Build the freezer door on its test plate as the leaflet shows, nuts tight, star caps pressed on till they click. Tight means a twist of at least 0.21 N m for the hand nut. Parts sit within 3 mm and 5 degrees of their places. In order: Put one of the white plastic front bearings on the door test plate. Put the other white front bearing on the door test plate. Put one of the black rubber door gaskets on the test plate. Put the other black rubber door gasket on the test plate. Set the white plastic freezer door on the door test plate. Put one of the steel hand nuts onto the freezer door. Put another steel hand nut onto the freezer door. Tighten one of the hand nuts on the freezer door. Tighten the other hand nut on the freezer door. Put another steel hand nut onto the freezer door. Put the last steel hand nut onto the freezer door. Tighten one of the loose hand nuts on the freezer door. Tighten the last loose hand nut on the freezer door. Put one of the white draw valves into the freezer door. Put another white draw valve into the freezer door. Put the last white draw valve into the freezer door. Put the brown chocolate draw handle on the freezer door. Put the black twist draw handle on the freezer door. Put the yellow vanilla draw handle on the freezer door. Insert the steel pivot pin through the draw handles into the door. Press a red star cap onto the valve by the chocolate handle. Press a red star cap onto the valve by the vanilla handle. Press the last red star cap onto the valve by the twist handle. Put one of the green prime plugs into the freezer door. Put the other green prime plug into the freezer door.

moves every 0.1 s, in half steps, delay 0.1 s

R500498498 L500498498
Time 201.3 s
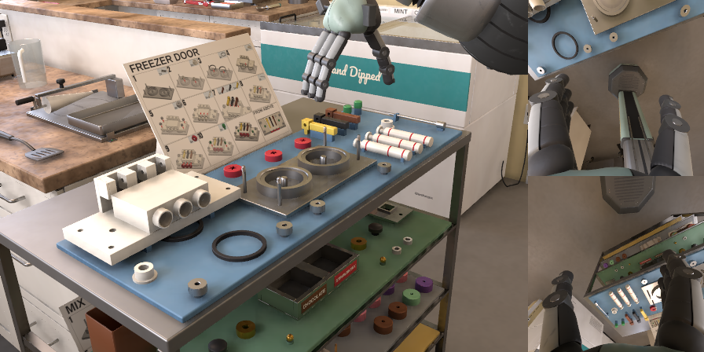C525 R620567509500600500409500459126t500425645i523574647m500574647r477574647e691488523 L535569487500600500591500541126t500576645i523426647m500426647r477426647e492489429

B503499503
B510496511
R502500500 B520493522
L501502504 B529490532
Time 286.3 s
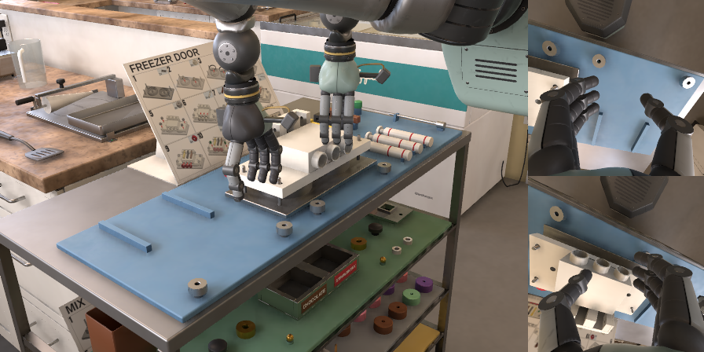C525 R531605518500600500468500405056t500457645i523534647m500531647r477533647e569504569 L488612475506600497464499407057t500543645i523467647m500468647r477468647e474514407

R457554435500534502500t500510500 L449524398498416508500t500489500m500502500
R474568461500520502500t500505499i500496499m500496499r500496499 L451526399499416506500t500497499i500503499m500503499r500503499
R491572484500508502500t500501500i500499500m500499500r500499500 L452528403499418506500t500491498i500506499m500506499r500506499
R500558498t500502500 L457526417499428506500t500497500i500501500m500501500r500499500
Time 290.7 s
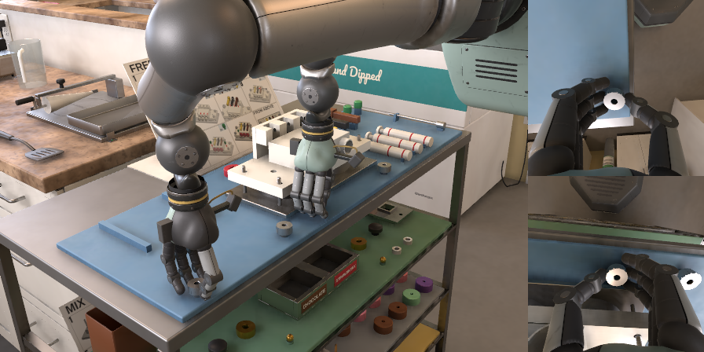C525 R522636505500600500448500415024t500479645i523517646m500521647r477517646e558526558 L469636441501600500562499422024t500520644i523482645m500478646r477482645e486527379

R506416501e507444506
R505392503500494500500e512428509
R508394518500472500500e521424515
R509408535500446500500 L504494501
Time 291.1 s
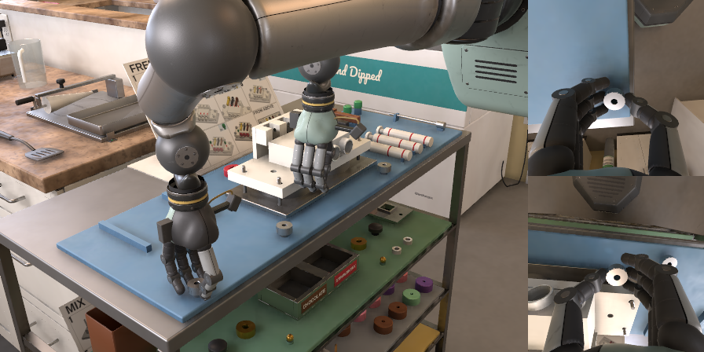C525 R522616506499600500452500412024t500479645i523516646m500521647r477516646e562510562 L469636441501600500562499422024t500520644i523482645m500478647r477482645e486527379

R509444551500426498500 L505474503
R510478558500414498500 L508454510
R511494560500410500500 L521450542500498500500
R513498558500410500500e528468521 L539456574500496500500
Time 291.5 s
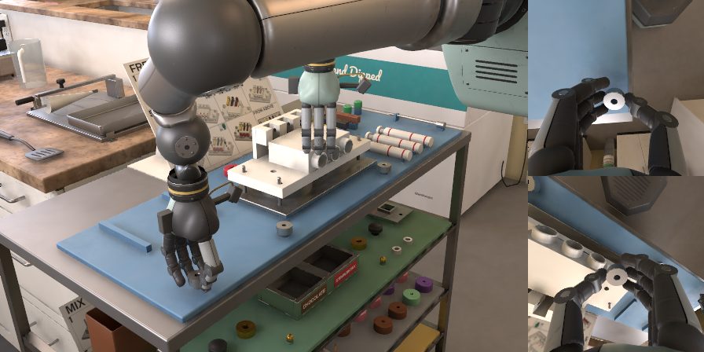C525 R524606517500600500508500400024t500479645i523516646m500521647r477516646e570501568 L470630443500600500562500422024t500520644i523482645m500478647r477482645e486526380

R513498560500410500500 L547462599m500506498
R511498560500410500500 L552468606500496500500
R511498558500410500500 L554474607500496500500
R511496558500408500500e526472512 L556474607500496500500
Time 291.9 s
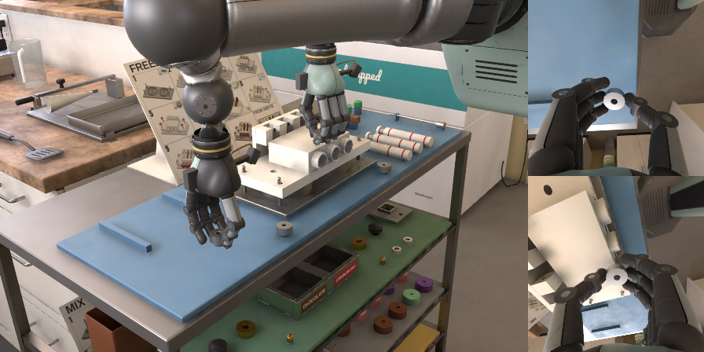C525 R526606531500600500569500428024t500479645i523516646m500521647r477516646e576495573 L480622464500600500565500424024t500520644i523482645m500478646r477482645e476522400

R510496558500408500500e523470507 L558472605500496500500
R510496558502410500500 L559472604500496500500
R512496556502410500500 L559472604500496500500e489478623
R511498558500410500500e525492518 L557474603502496500500e501462623
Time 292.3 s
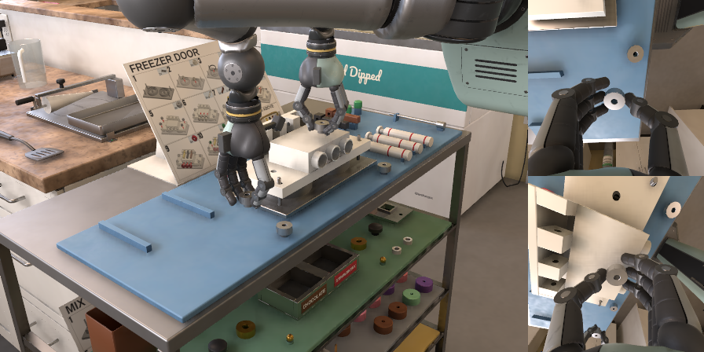C525 R528606543500600500599500489024t500479645i523516646m500521647r477516646e581488574 L492617487500600499567499426024t500520644i523482645m500478646r477482645e471518427

R511498560500408500500e528510531 L550478595502496500500e510464611
R513500558500410500500e527520535 L542484579e513482589
R511498558500408500500e529522535 L530494556
R510496556500408500500e527522533 L519506533
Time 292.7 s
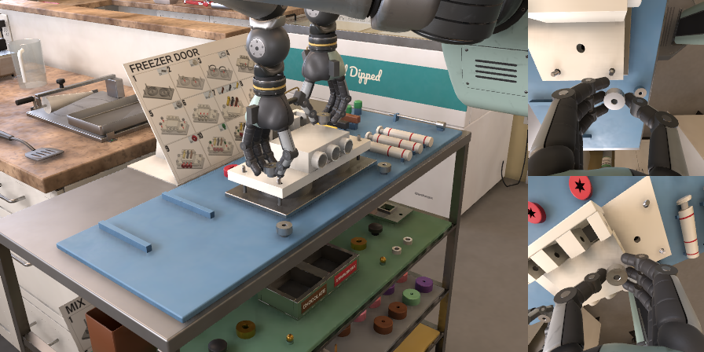C525 R530606557500600500583500556024t500479645i523516646m500521647r477516646e588491582 L502613507500600499568500427024t500520644i523482645m500478646r477482645e473513447

R510498554502410500500e526518529 L509510512
R508498555502410500500e525518526 L503510503
R510500556500410500500e523520524
R512502554500410500500e519510515 L500500498500498500500
